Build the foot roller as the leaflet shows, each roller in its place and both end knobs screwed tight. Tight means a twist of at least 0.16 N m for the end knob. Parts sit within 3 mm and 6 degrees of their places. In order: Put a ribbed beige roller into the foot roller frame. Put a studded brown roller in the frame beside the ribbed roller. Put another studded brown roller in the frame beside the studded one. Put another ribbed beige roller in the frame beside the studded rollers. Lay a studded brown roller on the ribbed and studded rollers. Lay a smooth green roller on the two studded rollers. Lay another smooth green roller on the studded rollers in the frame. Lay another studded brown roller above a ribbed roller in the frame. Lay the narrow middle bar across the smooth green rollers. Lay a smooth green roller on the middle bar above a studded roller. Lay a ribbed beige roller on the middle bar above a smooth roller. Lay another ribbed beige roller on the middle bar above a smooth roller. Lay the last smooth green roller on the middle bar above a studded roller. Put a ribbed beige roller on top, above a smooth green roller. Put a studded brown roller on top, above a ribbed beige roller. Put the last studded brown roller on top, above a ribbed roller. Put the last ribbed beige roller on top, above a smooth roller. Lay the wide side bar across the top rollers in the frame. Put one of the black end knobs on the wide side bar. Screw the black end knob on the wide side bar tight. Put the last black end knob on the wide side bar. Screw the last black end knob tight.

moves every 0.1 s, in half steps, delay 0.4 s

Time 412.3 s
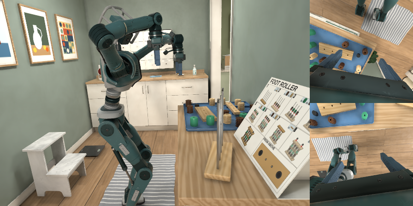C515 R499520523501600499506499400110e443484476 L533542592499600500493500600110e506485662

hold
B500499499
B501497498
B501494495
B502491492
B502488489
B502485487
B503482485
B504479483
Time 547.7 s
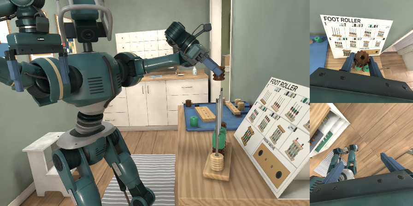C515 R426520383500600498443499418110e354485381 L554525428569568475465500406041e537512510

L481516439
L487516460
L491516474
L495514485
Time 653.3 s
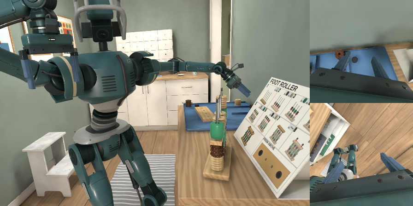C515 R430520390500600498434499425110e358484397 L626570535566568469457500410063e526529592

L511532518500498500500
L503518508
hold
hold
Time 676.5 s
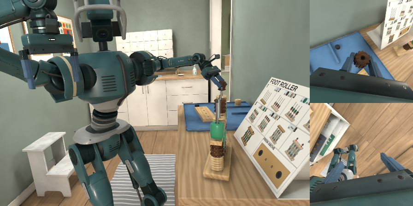C515 R430520390500600498434499425110e358485397 L587552523551568447427500431041e504525603

L480460412498490499500
L479460411500490500500
L480460409500490500500
L474462410500488500500
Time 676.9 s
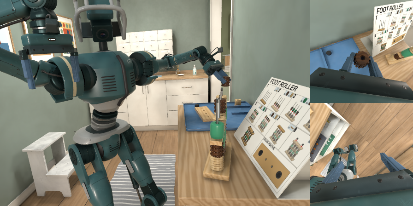C515 R430520390500600498434499425110e358485397 L585544505554568450432500427041e520523596

L466466413500486500500e582482410
L460470414500486500500e576476402
L459472412498486499500
L459476415500486500500
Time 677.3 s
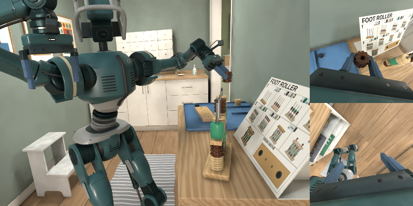C515 R430520390500600498434499425110e358485397 L580536486557568454437500422041e539522582

L461478417500486500500
L458484414500486500500
L455488411500486500500
L457492408500486500500e512468371
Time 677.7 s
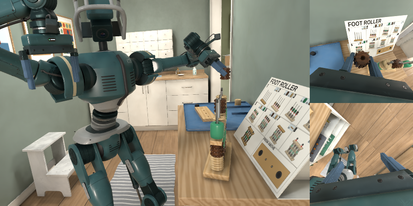C515 R430520390500600498434499425110e358484396 L573530470562568459445500417041e550518565

L463494405500488500500e499458381
L468500405500490500500e487454392
L470504403498490499500e476450398
L471516407498492499500e474466404
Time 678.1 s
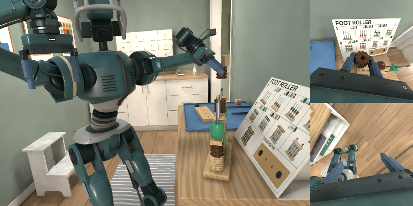C515 R430520390500600498434499425110e358484396 L563527450566568467455500411041e559511532

L473524411499494502500
L478528424499496502500
L484528439
L488524458
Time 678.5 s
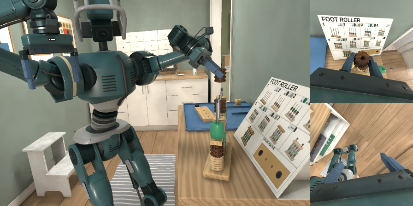C515 R430520390500600498434499425110e358484396 L557527432568567472462500408041e556503515

L492518475500500500500
L495512488
L497506495
L500502497
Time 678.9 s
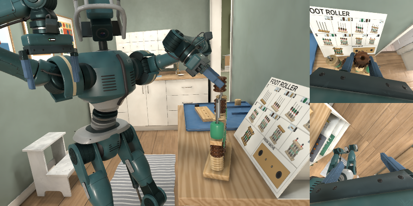C515 R430520390500600498434499425110e358484396 L552533417569568474464500407041e550503496

hold
hold
hold
L499502502
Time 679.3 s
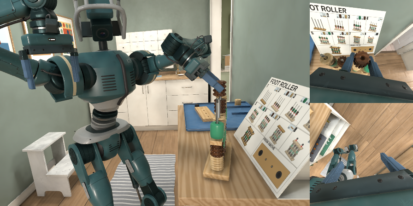C515 R430520390500600498434499425110e358484396 L552535415569568474464500407041e550504495

L497504503
L496506505
L497508503
L499510502
L499510502
L500510503
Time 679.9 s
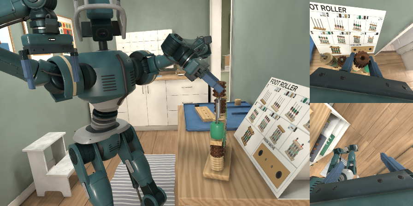C515 R430520390500600498434499425110e358484396 L551536415569568474464500407041e550504495

L500510503
L500510500
L500512500
L497516500
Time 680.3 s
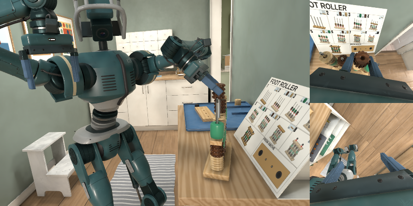C515 R430520390500600498434499425110e358484396 L551538416569568474464500407041e550505495

L499516502
L499514502
L499514502
L499510502
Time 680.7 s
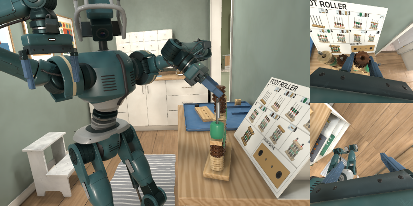C515 R430520390500600498434499425110e358484396 L551540416569567474464500407041e551507495

hold
hold
L499508502
L500518500
